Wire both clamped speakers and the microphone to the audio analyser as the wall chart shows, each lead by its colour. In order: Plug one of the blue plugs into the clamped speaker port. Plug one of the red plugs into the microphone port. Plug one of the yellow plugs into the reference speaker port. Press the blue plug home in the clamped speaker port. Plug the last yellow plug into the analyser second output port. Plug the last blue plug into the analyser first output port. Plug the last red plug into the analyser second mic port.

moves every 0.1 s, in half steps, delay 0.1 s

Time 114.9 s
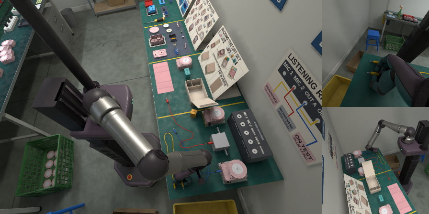C560 R500750265500590456400500500002t519533606i519557607m506543574r490540566l478540559e477637272

R500502500i500496501
R500500500i500496501
Rt499501500i500500499
Rt500504498i501499498m500500498r500500498l501500499
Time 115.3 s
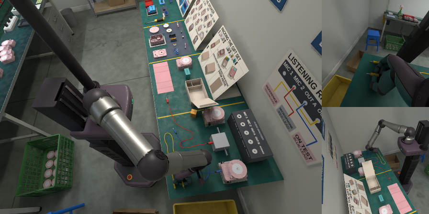C560 R500750265500590456400500500002t518531606i519553608m506543574r490540566l478540559e477637272

Rt500505498i501497498m500500497r500500497l501500497
Rm500500497
Ri500496498m500500497r500500497l501500498
Rt499503499i500495498m500500497r500500497l500500498
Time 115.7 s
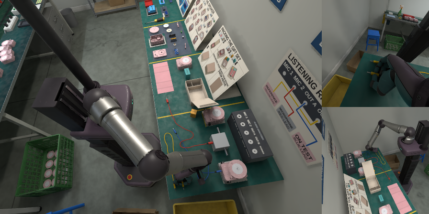C560 R500750265501590456400501500000t519535606i519554607m506543571r490540563l479540557e477637272

Rm500500497l500500498
Rm500500497r500500497l500500498
Rm500500497l500501498
R498498501
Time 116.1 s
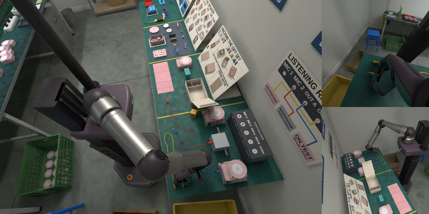C560 R500750265500590456400501500000t518535606i519553607m506544567r490540559l479540554e477637272

R498494501m500500497r500501498l500501498
R498488501
R498480501t500501499i501497498m500501498
R498478501t499500499i500498499m500501500r499502500
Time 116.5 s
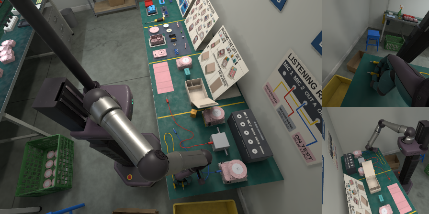C560 R500749265500590456400501500000t518535606i519553608m506544564r491541557l479541552e476636272

R498476501m500500502r499501501l500500501
R498476501m500500503r500500502l500500502
R498476501t500502500i500497499
R498476501
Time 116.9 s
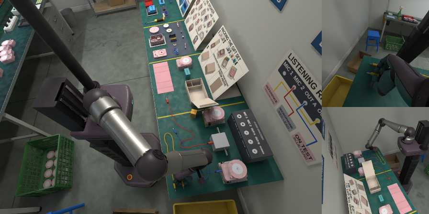C560 R500745265500590456400501500000t518534606i519553608m506544566r490542559l478541553e476633271

R498476501
R498480501
hold
R498494501
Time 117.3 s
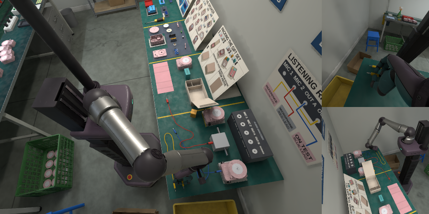C560 R500741265501590456400501500000t518534607i519553608m506544566r490541559l478541554e475629271

hold
Ri501497498m500500501r500500501l501499501
hold
hold
R498492504500498500500t500503498i500496498
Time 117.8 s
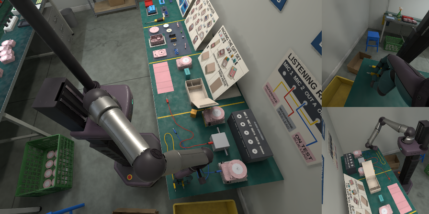C560 R500741265500590456400501500000t518534607i519553608m506544567r490541560l479540554e475629271

R497482509500494500500m500500499r499500499l500501499
R498470516500490500500t501504498
R499462520501486502500i501495498
R500454529503482501500m500500499r500501499l500500499
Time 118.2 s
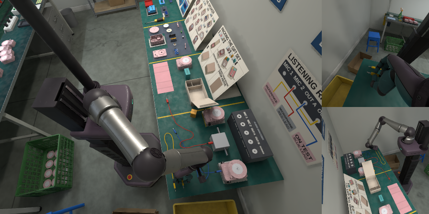C560 R500738266502590456400500496000t518535606i519553608m507544566r490541559l479541554e475625272

R500448533503476501500
R502452539502474499500
R503462541502472499500
R504472543502474499500
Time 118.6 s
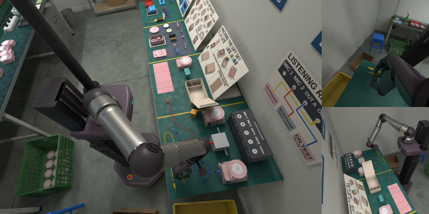C560 R501731271507590458401500484000t518534606i519552608m507544566r490542558l478541553e474619273

R503476541503472498500e500476512
R501476542502472496500
R501478545502472496500
R502478547502472496500
